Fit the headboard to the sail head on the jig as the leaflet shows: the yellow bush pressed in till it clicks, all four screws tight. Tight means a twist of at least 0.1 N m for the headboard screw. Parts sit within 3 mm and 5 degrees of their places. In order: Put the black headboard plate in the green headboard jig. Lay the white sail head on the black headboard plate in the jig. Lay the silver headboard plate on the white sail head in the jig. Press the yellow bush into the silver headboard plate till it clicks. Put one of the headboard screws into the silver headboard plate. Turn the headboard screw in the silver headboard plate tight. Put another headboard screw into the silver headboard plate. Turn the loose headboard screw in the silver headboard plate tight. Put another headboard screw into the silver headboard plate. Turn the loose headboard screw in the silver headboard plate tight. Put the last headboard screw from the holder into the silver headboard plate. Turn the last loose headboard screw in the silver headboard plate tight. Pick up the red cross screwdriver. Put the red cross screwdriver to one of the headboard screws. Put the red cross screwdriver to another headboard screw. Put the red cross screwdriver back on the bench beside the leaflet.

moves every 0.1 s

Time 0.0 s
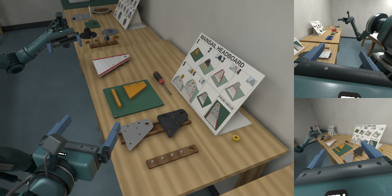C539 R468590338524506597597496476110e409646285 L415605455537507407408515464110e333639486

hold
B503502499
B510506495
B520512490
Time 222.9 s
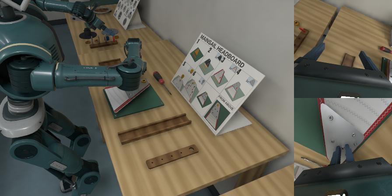C539 R483667482500600500406500535016e482605407 L443632566560571536552500415110e338592569

R500500500500536500500
R500500500500548501500e499507499
R500500500500555501500
R500500500499558500500
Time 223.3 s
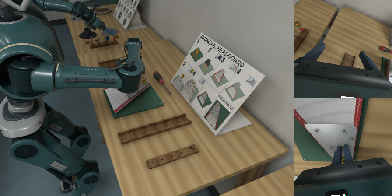C539 R483667482500600501450499587010e482607406 L443632566560571536552500415110e338592569

R500500500499559500500
R500500500500560501500
R500500500500559501500
R500500500500559500500
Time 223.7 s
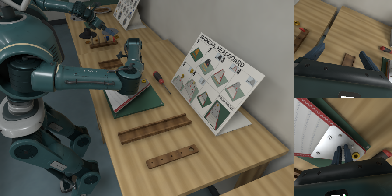C539 R483667482500600500536500593010e481609406 L443632566560571536552500415110e338592569

R500500500499559500500e497510500
R500500500499559500500
R500500500500559500500
R500500500500559500500
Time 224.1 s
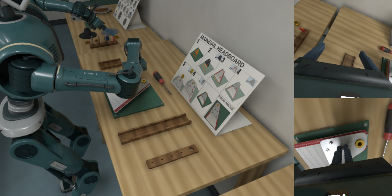C539 R483667482500600500595500530010e480613406 L443632566560571536552500415110e338592569

R500500500500559501500
R500500500499559501500
R500500500499559501500
R500500500500559500500
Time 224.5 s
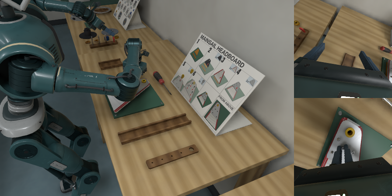C539 R483667482500600500583500444010e479616407 L443632566560571536552500415110e338592569

R500500500500559500500
R500500500500559500500
R500500500499559501500
R500500500499559501500e494513503
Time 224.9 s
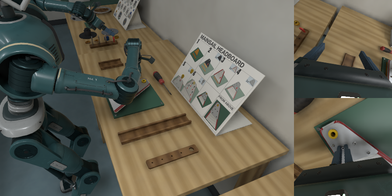C539 R483667482500600500508500400010e478620407 L443632566560571536552500415110e338592569

R500500500500559500500
R501499500500559500500
R501499500500558501500
R501499500499552500500
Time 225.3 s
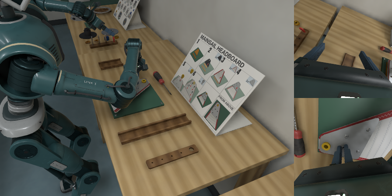C539 R483667482500600501427500431009e475626408 L443632566560571536552500415110e338592569

R501499500499539500514
R501499500500507500507
R500500500500474500500
R499501500500454500500
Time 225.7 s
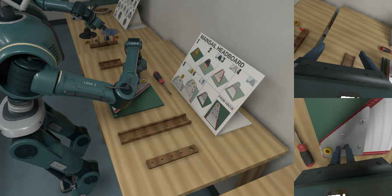C539 R483667482500600500418500442016e475626408 L443632566560571536552500415110e338592569

R500500500501444500500
R500500500501441500500
R500500500500441499500
R500500500500441499500
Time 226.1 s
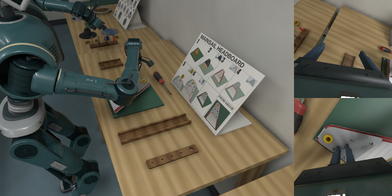C539 R483667482500600500491500400016e477621407 L443632566560571536552500415110e338592569

R500499500501441500500
R499500500501442500500
R499500500500441500500
R500500500500441500500
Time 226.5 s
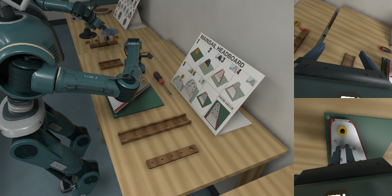C539 R483667482500600500572500431016e479616406 L443632566560571536552500415110e338592569

R500500500501441500500e502495499
R500500500501441500500
R500500500501440500500
R501500500501441499500
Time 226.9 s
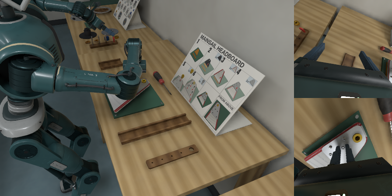C539 R483667482500600501599500514016e480613406 L443632566560571536552500415110e338592569

R500500500500441499500
R500500500500441500500
R500500500500441500500
R500500500501441500500
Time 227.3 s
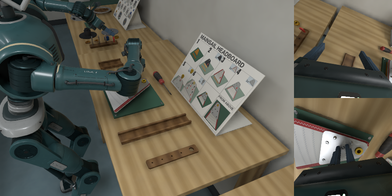C539 R484667482500600500551500586016e481610406 L443632566560571536552500415110e338592569

R499500500501442500500
R500500500500448500500
R500499500500461500484
R500500500500493500500
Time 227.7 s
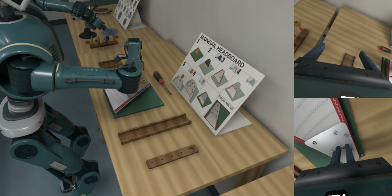C539 R483667482500600500478500598014e482608406 L443632566560571536552500415110e338592569

R500500500500526500500
R500500500500547500500
R500500500500556500500
R500500500499559500500
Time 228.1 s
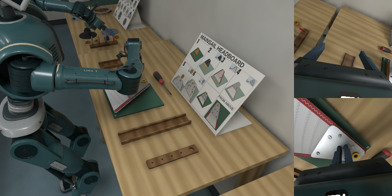C539 R483667482500600501537499593009e481609406 L443632566560571536552500415110e338592569

R500500500499559501500e497510500
R500500500500559501500
R500500500500559500500
R500500500499559500500
